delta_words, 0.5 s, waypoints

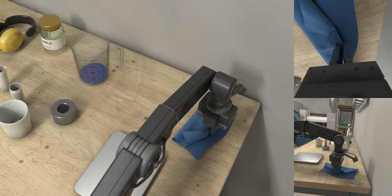R 218 901 638, 0 100 -1, 79 0 -61, 8. Camera 925, 2 77 64, 100 -3 0

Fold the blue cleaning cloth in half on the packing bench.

R up 2 open 40
